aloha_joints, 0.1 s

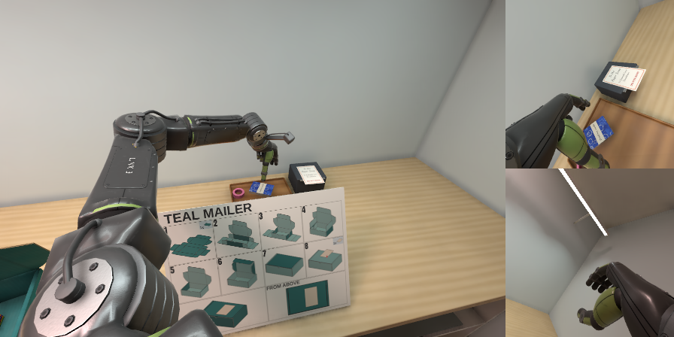R joints 57 113 -68 121 45 40 51, 399 -338 1238, 69 58 -43, 33 27 90, 44, tips 14 17 124, 21 77 125, 4 77 125, -12 77 122, -27 80 109. L joints 101 69 -114 76 78 -49 42, 553 516 985, -4 -8 -100, -89 -44 7, 96, tips 15 12 123, 24 -106 124, 6 -106 126, -10 -40 66, -21 -39 60. Torso joints 471. Base. Head 49 36. Camera 80 66 1456, 54 61 -58, 75 -66 0
[1.761, 1.200, -1.983, 1.327, 1.360, -0.863, 0.738, 1.00, 0.015, 0.012, 0.123, 0.024, -0.106, 0.124, 0.006, -0.106, 0.126, -0.010, -0.040, 0.066, -0.021, -0.039, 0.060, 1.000, 1.980, -1.186, 2.111, 0.784, 0.690, 0.893, 0.46, 0.014, 0.017, 0.124, 0.021, 0.077, 0.125, 0.004, 0.077, 0.125, -0.012, 0.077, 0.122, -0.027, 0.080, 0.109, 0.471, 0.000, 0.000, 0.000, 0.851, 0.620]

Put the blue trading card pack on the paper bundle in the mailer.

[1.669, 1.126, -2.085, 1.217, 1.266, -0.703, 0.895, 1.00, 0.015, 0.012, 0.123, 0.023, -0.106, 0.124, 0.005, -0.106, 0.126, -0.010, -0.040, 0.066, -0.021, -0.039, 0.060, 1.001, 1.981, -1.191, 2.112, 0.785, 0.693, 0.889, 0.47, 0.015, 0.018, 0.124, 0.021, 0.077, 0.125, 0.004, 0.077, 0.125, -0.012, 0.077, 0.122, -0.027, 0.079, 0.109, 0.472, 0.000, 0.000, 0.000, 0.850, 0.620]
